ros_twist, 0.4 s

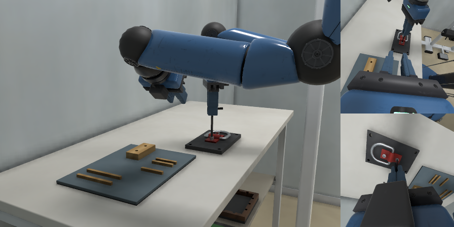R 529 -156 951, 0 0 -100, -45 89 0, 5. L 566 27 1021, 0 -82 -57, -100 0 0, 24. Camera 240 760 1159, 42 -88 -22, -91 -43 0

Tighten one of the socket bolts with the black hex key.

right_twist: {linear: {x: 0.000, y: -0.001, z: 0.009}, angular: {x: 0.00, y: 0.00, z: 0.02}}
right_gripper: {position: 0.000}
left_twist: {linear: {x: 0.000, y: 0.000, z: 0.000}, angular: {x: 0.00, y: 0.00, z: 0.00}}
left_gripper: {position: 0.024}
